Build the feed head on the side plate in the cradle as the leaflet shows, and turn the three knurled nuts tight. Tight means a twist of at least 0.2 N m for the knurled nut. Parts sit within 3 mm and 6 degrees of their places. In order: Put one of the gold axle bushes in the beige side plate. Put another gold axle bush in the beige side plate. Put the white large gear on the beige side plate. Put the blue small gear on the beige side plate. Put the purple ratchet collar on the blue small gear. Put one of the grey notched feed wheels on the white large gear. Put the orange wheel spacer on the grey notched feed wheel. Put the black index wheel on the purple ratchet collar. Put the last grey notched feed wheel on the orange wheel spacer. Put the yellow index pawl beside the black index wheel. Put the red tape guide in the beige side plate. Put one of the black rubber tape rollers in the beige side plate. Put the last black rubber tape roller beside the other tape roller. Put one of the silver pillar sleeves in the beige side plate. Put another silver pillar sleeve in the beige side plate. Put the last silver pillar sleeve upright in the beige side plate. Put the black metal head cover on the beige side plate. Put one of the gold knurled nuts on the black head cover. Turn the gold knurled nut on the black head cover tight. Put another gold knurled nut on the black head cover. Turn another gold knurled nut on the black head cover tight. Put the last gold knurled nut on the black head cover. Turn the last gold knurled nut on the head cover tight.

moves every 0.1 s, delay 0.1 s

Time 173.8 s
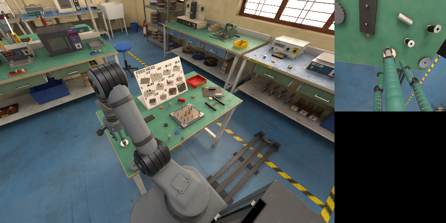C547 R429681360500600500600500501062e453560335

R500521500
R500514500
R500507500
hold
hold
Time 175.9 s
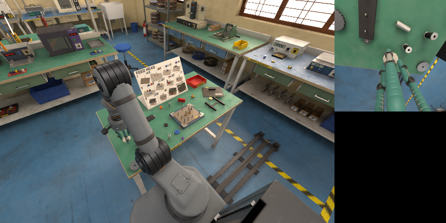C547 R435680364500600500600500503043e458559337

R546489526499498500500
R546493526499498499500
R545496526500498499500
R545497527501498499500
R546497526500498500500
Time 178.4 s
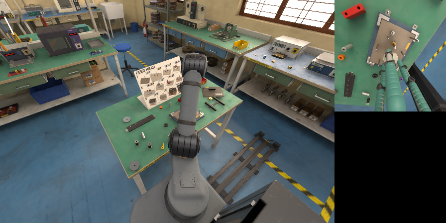C547 R530673417500600500598500519043e521568368

R500502500
R500503500
R499504499
R499504499
R500505500
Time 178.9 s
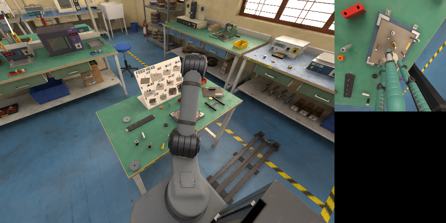C547 R530674417500600500598500519043e521568369

R500506500
R500506501
R500505500
R500505500
R500505500
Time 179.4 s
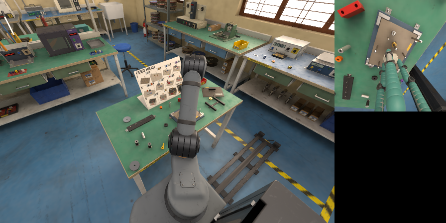C547 R530677417500600500598500519043e521570370

R500505500
R500505500
R500505500
R500505500
R500505500
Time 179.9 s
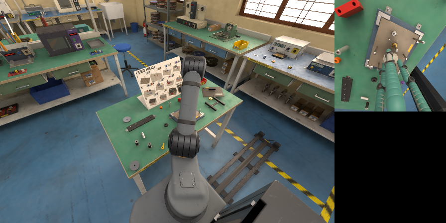C547 R530680417500600500598500519043e521571371

R500506500
R500506500
R500505500
R500505500
R500505500
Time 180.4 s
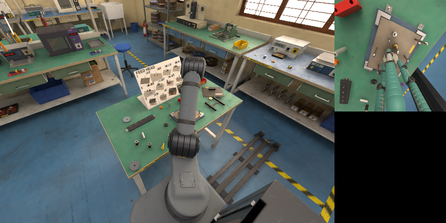C547 R530683417500600500598500519043e522572372

R500505500
R500505500
R500503500
hold
hold
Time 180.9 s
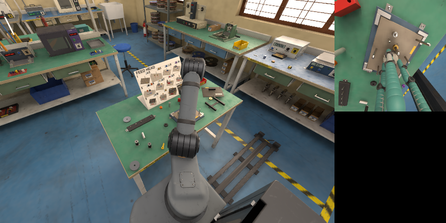C547 R530685418500600500598500519043e522573373

R500500501
hold
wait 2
R500501500500500500515
R500501500500500500508
hold
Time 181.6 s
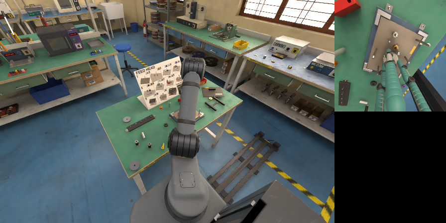C547 R530685418500600500598500519045e522573373

hold
R500496499
R500489499
R499481497500502500500
R497474492500506500500
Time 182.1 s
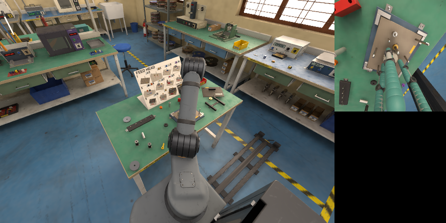C547 R530683417500600500598500519051e522572372

R493471486500511500503
R490476480500515500503
R488483475499517500497
R486490471499517500500
R485494470499517500496
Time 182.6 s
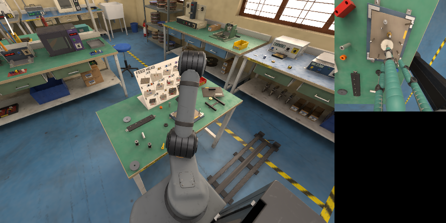C547 R526670409500600501600500497053e517562361

R485497469499518500500
R485500469499518500500
R484503469499517500500
R485505470499517500500
R485510472499517500503
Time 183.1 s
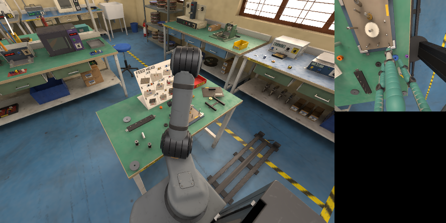C547 R518669392500600501594500465049e510554350

R488514477499515500500
R493517486499510500500
R497516493500506500495
R499509498
hold
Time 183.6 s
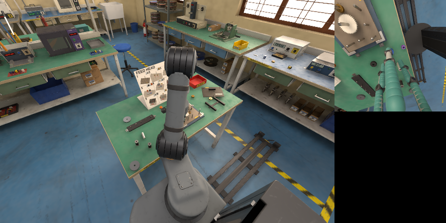C547 R512676382500600500583500444050e506554348

R500500500
R500500500
hold
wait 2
R501509500
R501519500
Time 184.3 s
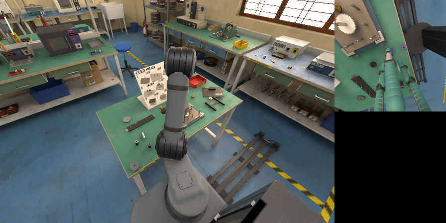C547 R512677382500600500583500444047e506555349

R500526500
R500526499
R500521499
R500514500
R500507500
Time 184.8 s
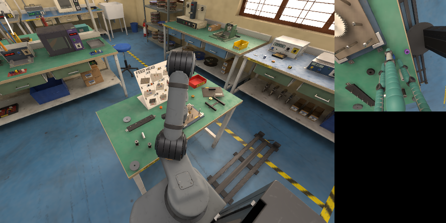C547 R513689382500600500583500444047e508561358

hold
R499500500
R499500500500500500473
hold
hold
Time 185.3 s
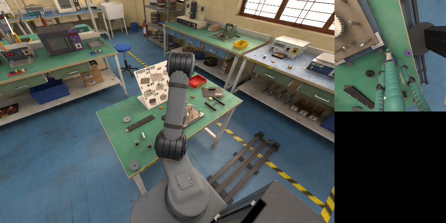C547 R512691382500600500583500444046e508562360

hold
hold
hold
hold
hold
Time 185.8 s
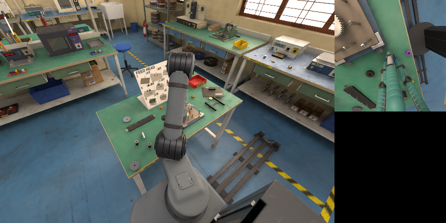C547 R512691382500600500583500444029e508562360

hold
hold
R501491501
R501480502
R504469506500499500500
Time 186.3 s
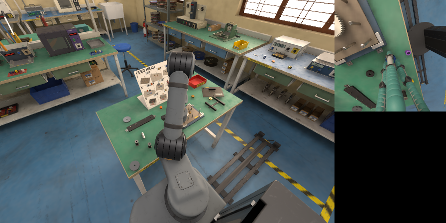C547 R513689382500600500583500444028e508561358

R508462512499498500500
R514463522499496500500
R520470531499495501500
R524481539500495501500
R526490543500495500500
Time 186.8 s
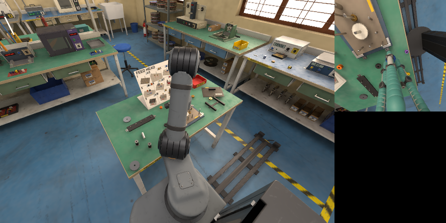C547 R518671391500600500586500448028e510555351

R527497545500495500500
R527501546501495500500
R527504543502496500500
R525505538502496500500
R518506529501497500500
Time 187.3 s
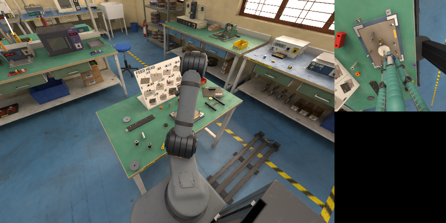C547 R532669414500600499590500456028e521566365

R511508519501498500500
R505508510
R502507504
hold
hold
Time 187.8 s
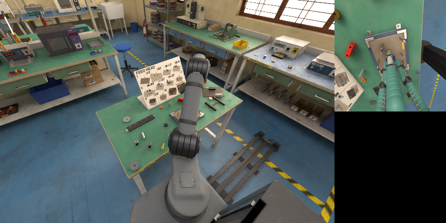C547 R538673423500600500591500459028e526573372

hold
hold
R500501500
R500502500
R500503500
R500504499
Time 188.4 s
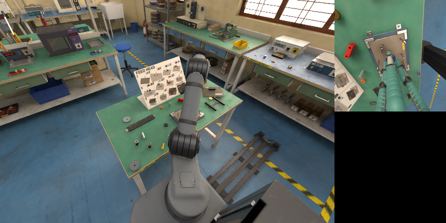C547 R538674423500600500591500459028e526573372

R500505499
R500506500
R500506500
R500505500
R500505500
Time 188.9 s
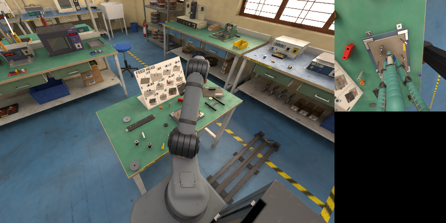C547 R538677423500600500591500459028e526574373

R500505500
R500505500
R500505500
R500505500
R500505500
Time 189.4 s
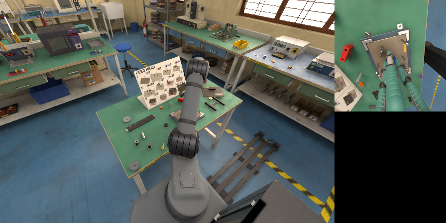C547 R538680423500600500591500459028e526576374

R500506500
R500506500
R500505500
R500504500
R500504500
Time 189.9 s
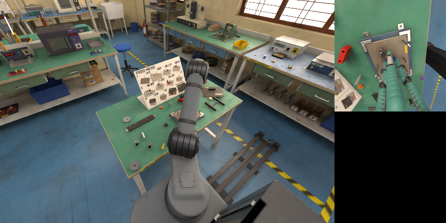C547 R538682423500600500591500459028e526577375

R501505501
R501506500
R501506500
R501504500
hold
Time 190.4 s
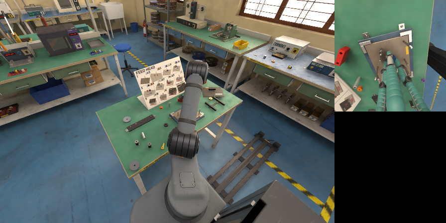C547 R538685423500600500591500459028e526578376

hold
R500500500
hold
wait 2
R500501500500500500515
R500501500500500500507
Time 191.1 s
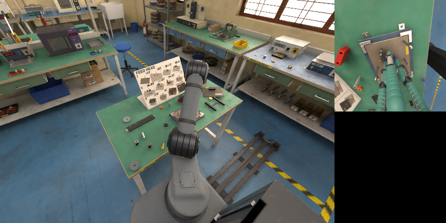C547 R538685423500600500591500459029e526578376

R500500500
hold
R500496500
R500488500
R498477495
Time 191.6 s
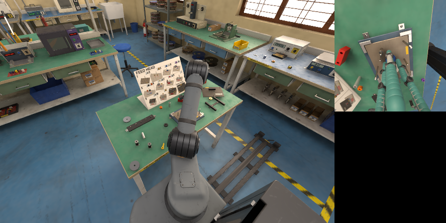C547 R538684423500600500591500459036e526578375

R495466485
R491464473500500500503
R487474460499500500503
R484486451499500500497
R483496447
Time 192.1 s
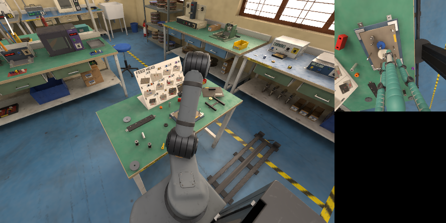C547 R534669410500600501591501459039e522564364

R483503445
R483507445
R484509447
R484512450
R486514458
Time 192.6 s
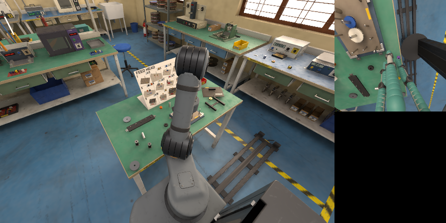C547 R525671381500600501591501459033e515553346

R490515471
R495513485498500500503
R499507494499500500503
R500502499499500500503
R500499500500500500496
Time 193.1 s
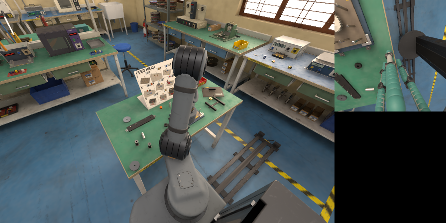C547 R521677370500600500591500459037e513552343

hold
hold
hold
R500509499
R499519497e500510515
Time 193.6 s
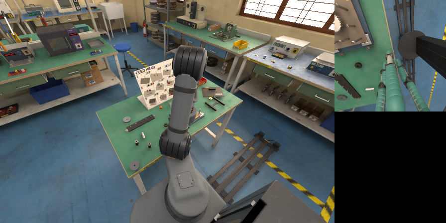C547 R521677371500600501591500459033e513552343

R499526497e500516520
R499526499e502518520
R500521500e503516516
R500514500e502511510
R500507500e501505505
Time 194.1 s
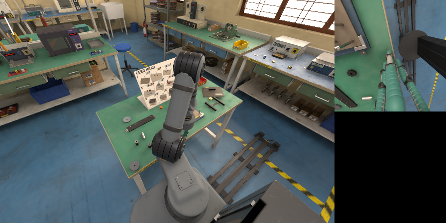C547 R521690370499600500591500459033e514559352

Re500502501
hold
R500499500500500500475
hold
R500500500
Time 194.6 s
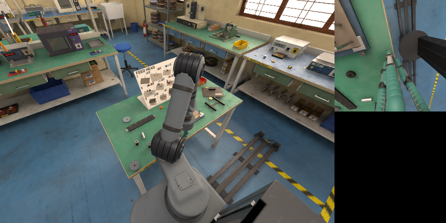C547 R521691370500600500591500459028e514561353

hold
hold
hold
hold
hold
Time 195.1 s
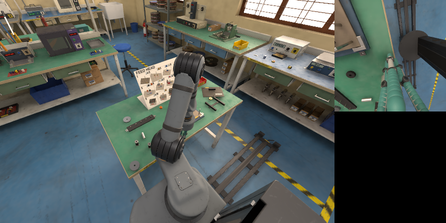C547 R521691370500600500591500459014e514561353

hold
hold
R500490501
R501479504e490489482
R505470515
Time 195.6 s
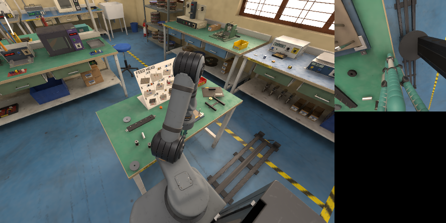C547 R521688370500600500591500459014e514559352

R509466527
R513470539
R515476546
R515482549
R516486551
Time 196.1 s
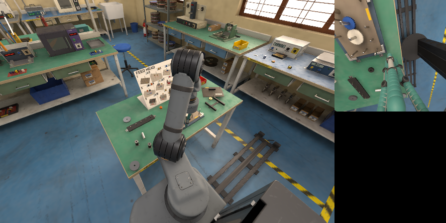C547 R527672388500600500591500459014e512556349

R517490552
R517493553
R516497552
R516501548
R512507535
